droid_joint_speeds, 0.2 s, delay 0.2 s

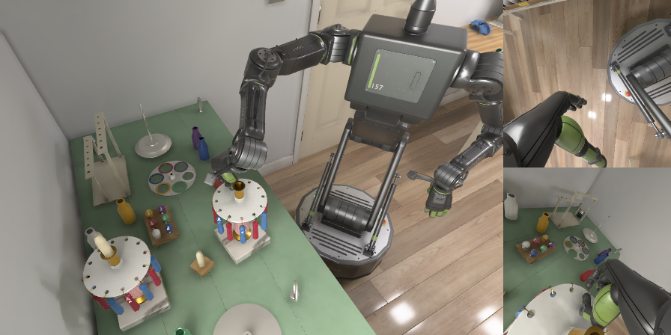R joints 96 26 -111 53 81 -108 134, 573 -340 966, -4 1 -100, -37 -93 0, 3, tips 16 33 107, 18 58 108, 6 45 62, -10 43 56, -22 42 51. L joints -32 31 -14 126 16 -103 33, 85 268 698, -78 7 -62, -62 -20 76, 96, tips 15 12 123, 21 -106 124, 4 -106 125, -13 -107 122, -28 -104 102. Torso joints 426. Base. Camera 1033 -8 1630, -61 -32 -73, -46 89 -1

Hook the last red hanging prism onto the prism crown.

[0.00, 0.00, 0.00, 0.00, 0.00, 0.00, 0.00, 0.96, 0.000, -0.022, 0.008, -0.005, 0.025, 0.010, 0.000, 0.000, 0.000, 0.000, 0.000, 0.000, 0.000, 0.000, 0.000, 0.00, 0.00, 0.00, 0.00, 0.00, 0.00, 0.00, 0.00, 0.000, 0.000, 0.000, 0.000, 0.000, 0.000, 0.000, 0.000, 0.000, 0.000, 0.000, 0.000, 0.000, 0.000, 0.000, 0.000, 0.000, 0.000, 0.00]
